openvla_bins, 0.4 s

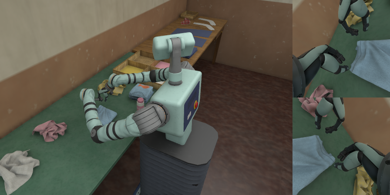R -302 18 1493, -1 80 60, -96 -17 20, 16, tips 13 26 105, 17 54 105, 3 54 105. L -380 70 1422, -3 80 60, 42 55 -72, 17, tips 13 -24 105, 18 -54 105, 4 -54 105. Base. Camera 1016, 2 -80 -60

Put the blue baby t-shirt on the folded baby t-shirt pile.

150 137 109 128 128 128 50 128 128 128 128 128 128 128 128 128 152 136 109 128 128 128 52 128 128 128 128 128 128 128 128 128 128 128 128
